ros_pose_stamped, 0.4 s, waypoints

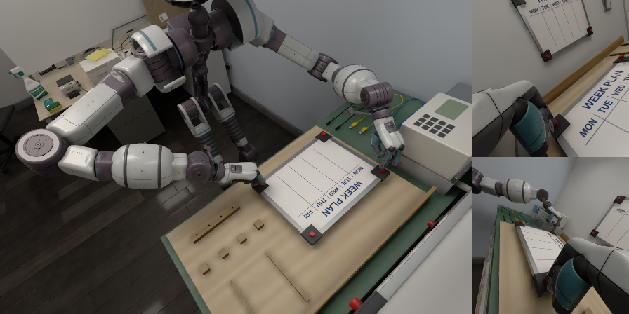R 543 -153 78, 9 27 -96, 62 74 27, 0, tips 29 55 100, 26 60 154, 8 55 93. L 801 238 78, 21 -19 -96, -91 33 -27, 0, tips 30 -55 100, 26 -61 154, 8 -54 93. Base. Camera 1022 -424 891, -59 27 -76, 59 79 -18
right_pose: {position: {x: 0.5431, y: -0.1527, z: 0.0777}, orientation: {x: -0.333, y: -0.932, z: -0.145, w: 0.004}}
right_gripper: {position: 0.0000}
right_thumb: {thumb_x: 0.0293, thumb_y: 0.0546, thumb_z: 0.0997}
right_index: {index_x: 0.0258, index_y: 0.0597, index_z: 0.1537}
right_middle: {middle_x: 0.0081, middle_y: 0.0546, middle_z: 0.0934}
left_pose: {position: {x: 0.8014, y: 0.2384, z: 0.0782}, orientation: {x: -0.562, y: 0.814, z: -0.140, w: 0.034}}
left_gripper: {position: 0.0000}
left_thumb: {thumb_x: 0.0297, thumb_y: -0.0551, thumb_z: 0.0995}
left_index: {index_x: 0.0256, index_y: -0.0609, index_z: 0.1538}
left_middle: {middle_x: 0.0082, middle_y: -0.0545, middle_z: 0.0928}
base: {forward: 0.0000, left: 0.0000, turn_left: 0.000}

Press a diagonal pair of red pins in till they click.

right_pose: {position: {x: 0.5494, y: -0.1532, z: 0.1098}, orientation: {x: -0.338, y: -0.931, z: -0.139, w: 0.007}}
right_thumb: {thumb_x: 0.0298, thumb_y: 0.0546, thumb_z: 0.0998}
right_index: {index_x: 0.0257, index_y: 0.0588, index_z: 0.1533}
right_middle: {middle_x: 0.0081, middle_y: 0.0540, middle_z: 0.0936}
left_pose: {position: {x: 0.7967, y: 0.2384, z: 0.1097}, orientation: {x: -0.557, y: 0.819, z: -0.134, w: 0.029}}
left_thumb: {thumb_x: 0.0297, thumb_y: -0.0552, thumb_z: 0.0993}
left_index: {index_x: 0.0260, index_y: -0.0587, index_z: 0.1536}
left_middle: {middle_x: 0.0082, middle_y: -0.0545, middle_z: 0.0926}
base: {forward: -0.0001, left: 0.0001, turn_left: 0.000}
